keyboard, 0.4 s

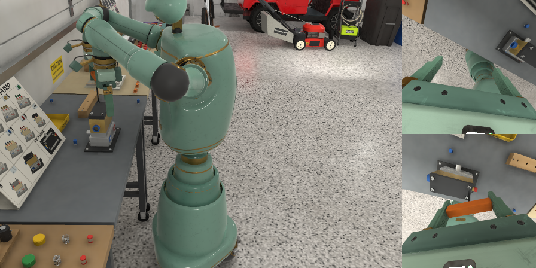R -390 482 1260, 1 100 0, -50 1 87, 79. L -268 445 968, 0 100 0, -30 0 95, 110. Base. Camera 1567, 2 49 87, 100 -4 0

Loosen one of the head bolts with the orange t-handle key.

R> q2 x10
